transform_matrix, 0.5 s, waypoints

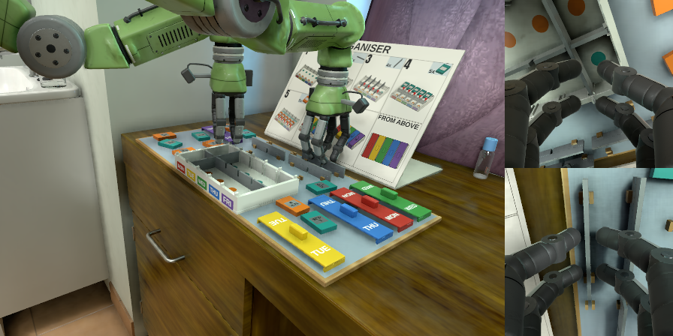R 644 -63 42, 0 0 -100, -100 0 0, 12, tips 18 -14 147, 18 14 147, -18 14 147, -18 -14 146. L 479 60 77, -1 -1 -100, 42 91 -1, 12, tips 18 14 146, 18 -14 146, -18 -15 147, -18 14 147. Base. Camera 81 -541 309, 57 73 -39, 80 -60 4
right matrix: -0.004 -1.000 0.000 0.644 -1.000 0.004 -0.002 -0.063 0.002 0.000 -1.000 0.042; gripper: 0.012; thumb: 0.018 -0.014 0.147; index: 0.018 0.014 0.147; middle: -0.018 0.014 0.147; ring: -0.018 -0.014 0.146
left matrix: -0.906 0.424 -0.009 0.479 0.424 0.906 -0.008 0.060 0.005 -0.011 -1.000 0.077; gripper: 0.012; thumb: 0.018 0.014 0.146; index: 0.018 -0.014 0.146; middle: -0.018 -0.015 0.147; ring: -0.018 0.014 0.147
base: 0.000 0.000 0.000

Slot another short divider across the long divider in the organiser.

right matrix: -0.004 -1.000 -0.001 0.645 -1.000 0.004 -0.002 -0.063 0.002 0.001 -1.000 0.029
left matrix: -0.138 0.990 -0.006 0.589 0.990 0.138 -0.001 0.088 -0.001 -0.006 -1.000 0.075
